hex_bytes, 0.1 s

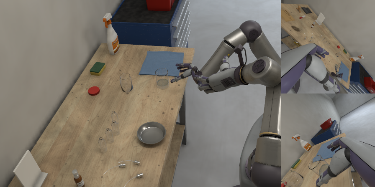R 67 1031 1285, -88 37 30, 33 1 94, 106, tips 16 -12 136, 28 115 137, 6 115 138, -18 116 134. L 179 716 895, -8 33 94, 83 -50 24, 106, tips 17 12 136, 28 -115 137, 6 -116 138, -18 -116 134. Camera 1133, -8 67 74, 99 12 0

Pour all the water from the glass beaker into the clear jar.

8038018728008008000B9800800800800800800800800800800800800800800800800800800000800800800800800800800800800800800800
